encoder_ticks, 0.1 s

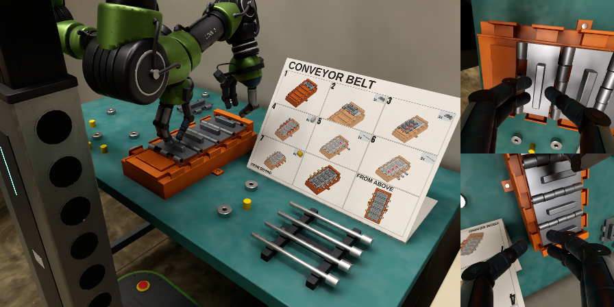R joints -12 -24 127 -22 -106 -74, 315 -174 1001, 11 31 -94, 13 94 32, 24, tips 0 -21 145, 12 20 147, -12 20 147. L joints -78 -11 106 -30 -89 -103, 180 -79 938, -16 1 -99, 99 1 -16, 17, tips 0 18 145, 12 -16 146, -12 -15 146. Torso joints 812. Base. Camera -366 -756 1379, 65 58 -50, 67 -75 0
1915,1773,3491,1799,843,1206,24,0,-21,145,12,20,147,-12,20,147,1164,1921,3252,1705,1040,878,17,0,18,145,12,-16,146,-12,-15,146,812,0,0,2048

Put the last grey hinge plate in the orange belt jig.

1835,1828,3418,1941,785,1619,25,0,-22,145,12,20,147,-12,20,147,1226,1874,3331,1711,982,899,24,0,21,145,12,-20,146,-12,-20,146,812,0,0,2048
